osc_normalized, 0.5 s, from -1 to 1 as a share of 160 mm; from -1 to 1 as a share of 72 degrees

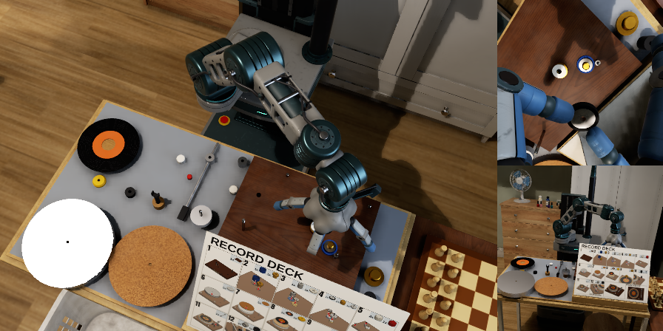R 469 372 957, 0 2 -100, 100 -3 0, 26, tips 0 -22 127, 112 0 147, 0 23 128, -113 0 147. Base. Camera 907 369 2053, -41 -18 -89, -42 91 1

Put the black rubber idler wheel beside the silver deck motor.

[0.027, 0.275, -0.505, 0.000, 0.000, 0.000, 0.72, 0.000, 0.000, 0.000, 0.000, 0.000, 0.000, 0.000, 0.000, 0.000, 0.000, 0.000, 0.000, 0.000, 0.000, 0.000]
